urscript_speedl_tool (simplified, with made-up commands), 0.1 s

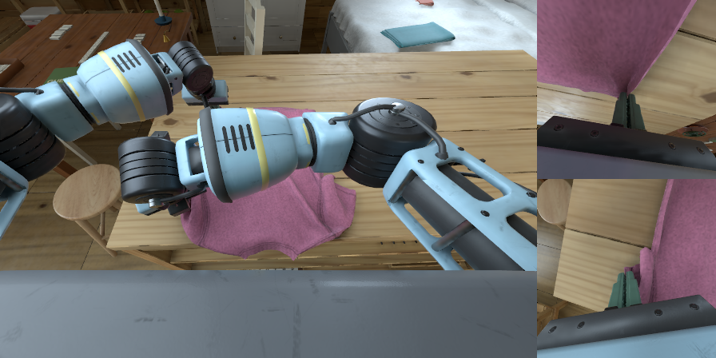R -197 411 204, -23 93 28, 87 7 49, 3. L -167 420 522, -1 88 47, -100 0 -4, 3. Base. Head 0 58. Camera 1266, 0 85 53, 100 0 0

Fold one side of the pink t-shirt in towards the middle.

right: speedl(in_tool([-0.001, 0.053, -0.109, 0.13, -0.02, 0.31]), a=5)
right: rq_move(255)
left: speedl(in_tool([-0.029, -0.032, -0.051, 0.00, 0.00, 0.00]), a=5)
left: rq_move(243)
set_base([0.000, 0.000, 0.00])
set_head([0.00, 0.00])
